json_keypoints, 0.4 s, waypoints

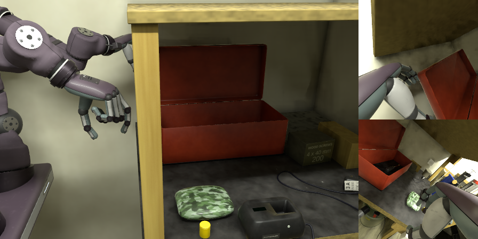R 438 -152 207, 14 1 -99, 99 0 14, 33, tips 15 8 139, 15 76 141, 7 35 80, -9 33 70, -22 32 62. L 553 249 286, 60 32 -73, -44 -63 -64, 90, tips 15 11 140, 21 -94 141, 4 -94 141, -12 -95 136, -27 -98 121. Camera 503 -799 493, 15 91 -38, 99 -16 0
{"right": {"points": [421.2, -152.5, 325.8, 412.1, -151.8, 203.3, 464.2, -151.7, 210.8], "thumb": [15.1, 7.9, 139.4], "index": [15.0, 76.0, 140.5], "middle": [6.9, 34.9, 79.8], "ring": [-8.8, 32.6, 69.8], "little": [-22.2, 31.7, 62.4]}, "left": {"points": [480.3, 210.4, 374.0, 528.5, 214.2, 251.2, 576.9, 283.5, 321.7], "thumb": [15.0, 10.7, 139.6], "index": [21.0, -94.4, 140.7], "middle": [4.1, -94.3, 140.5], "ring": [-12.5, -95.5, 136.0], "little": [-27.3, -97.6, 120.8]}}

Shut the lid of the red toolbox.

{"right": {"points": [420.5, -151.8, 325.8, 411.8, -151.6, 203.2, 464.2, -151.6, 210.9], "thumb": [15.1, 7.7, 139.4], "index": [15.1, 76.7, 140.7], "middle": [6.7, 35.4, 78.9], "ring": [-8.8, 32.9, 69.4], "little": [-22.2, 32.0, 62.0]}, "left": {"points": [518.1, 209.0, 371.4, 566.3, 212.6, 248.5, 614.7, 282.0, 318.8], "thumb": [15.0, 11.0, 139.7], "index": [21.0, -94.2, 140.7], "middle": [4.1, -94.6, 140.5], "ring": [-12.5, -95.1, 136.0], "little": [-27.3, -97.5, 120.8]}}
